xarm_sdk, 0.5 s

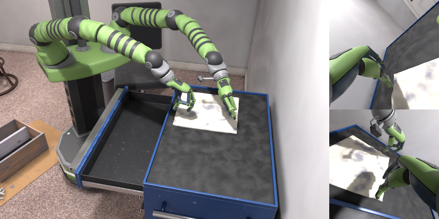R 835 126 1031, 6 2 -100, 76 65 6, 27, tips 17 10 146, 15 72 144, 7 33 78. L 988 278 1032, 46 11 -88, -81 46 -36, 28, tips 17 -10 146, 15 -72 144, 6 -33 79. Camera 1705 -522 1835, -67 43 -60, 54 84 0
right.set_servo_cartesian([834.8, 125.6, 1030.6, 176.7, 1.5, 130.6])
right.set_gripper_position(196)
right.move_thumb(16.8, 10.0, 146.5)
right.move_index(15.1, 71.9, 143.7)
right.move_middle(6.5, 32.6, 77.7)
left.set_servo_cartesian([987.5, 277.7, 1032.3, -157.6, 17.7, -112.4])
left.set_gripper_position(200)
left.move_thumb(16.6, -9.6, 146.3)
left.move_index(14.9, -71.6, 143.8)
left.move_middle(6.3, -33.3, 79.5)

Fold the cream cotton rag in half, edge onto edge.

right.set_servo_cartesian([821.1, 135.7, 1032.6, 176.4, -1.8, 110.1])
right.set_gripper_position(197)
right.move_thumb(15.2, 9.5, 146.5)
right.move_index(15.6, 71.8, 144.1)
right.move_middle(7.0, 32.7, 80.0)
left.set_servo_cartesian([977.1, 290.7, 1034.7, -163.1, 20.3, -117.3])
left.set_gripper_position(197)
left.move_thumb(14.8, -9.2, 145.6)
left.move_index(14.9, -71.5, 143.8)
left.move_middle(7.0, -33.0, 81.1)
